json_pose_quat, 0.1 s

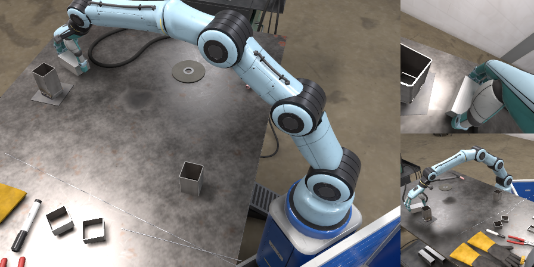R 1010 490 897, 0 0 -100, 94 35 0, 88, tips 19 1 149, 25 107 149, 5 107 149, -15 101 145, -33 104 130. Camera -90 616 1723, 56 -32 -76, -49 -87 0
{"arm": {"position": [1.010, 0.490, 0.897], "rotation": [0.002, -0.571, -0.821, 0.001], "gripper": 0.088, "thumb": [0.019, 0.001, 0.149], "index": [0.025, 0.107, 0.149], "middle": [0.005, 0.107, 0.149], "ring": [-0.015, 0.101, 0.145], "little": [-0.033, 0.104, 0.130]}}

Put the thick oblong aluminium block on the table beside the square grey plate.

{"arm": {"position": [1.010, 0.490, 0.894], "gripper": 0.074, "thumb": [0.020, 0.037, 0.147], "index": [0.025, 0.085, 0.148], "middle": [0.005, 0.094, 0.148], "ring": [-0.014, 0.100, 0.145]}}
